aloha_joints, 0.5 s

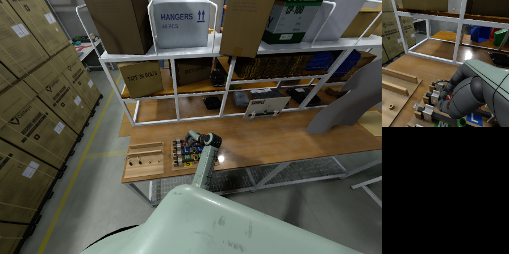R joints 88 15 98 39 -87 -9, 268 -517 177, 44 24 -86, 48 -88 0, 0, tips 19 41 148, 22 66 150, 8 54 76, -13 52 67. Torso joints 821. Base. Head -69 49. Camera 59 -73 911, 24 -61 -75, -93 -36 0
[1.542, 0.266, 1.712, 0.683, -1.518, -0.159, 0.00, 0.019, 0.041, 0.148, 0.022, 0.066, 0.150, 0.008, 0.054, 0.076, -0.013, 0.052, 0.067, 0.821, 0.000, 0.000, 0.000, -1.200, 0.851]

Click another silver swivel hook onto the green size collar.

[1.648, 0.327, 1.481, 0.726, -1.455, -0.350, 0.00, 0.022, 0.053, 0.145, 0.024, 0.054, 0.146, 0.008, 0.054, 0.076, -0.013, 0.052, 0.067, 0.821, 0.000, 0.000, 0.000, -1.200, 0.851]
